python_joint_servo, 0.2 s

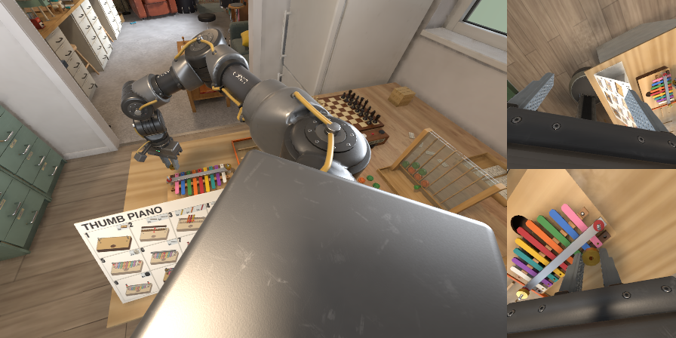R joints 92 41 -115 82 -66 4 -148, 562 -374 914, 0 0 -100, 98 18 0, 25. L joints 128 -11 -144 43 -83 68 129, 624 108 1279, 0 0 -100, 0 -100 0, 110. Torso joints 808. Head -66 52. Camera 81 -69 1497, 25 -56 -79, -91 -41 0
right.servo_j([1.602, 0.710, -2.009, 1.440, -1.158, 0.078, -2.579])
right.gripper.move(0.025)
left.servo_j([2.229, -0.198, -2.510, 0.749, -1.453, 1.188, 2.248])
left.gripper.move(0.110)
torso.move(0.808)
head.move(-1.153, 0.906)

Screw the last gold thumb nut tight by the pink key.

right.servo_j([1.601, 0.658, -2.027, 1.412, -1.141, 0.093, -2.705])
right.gripper.move(0.000)
left.servo_j([2.229, -0.197, -2.509, 0.749, -1.454, 1.187, 2.248])
head.move(-1.151, 0.906)
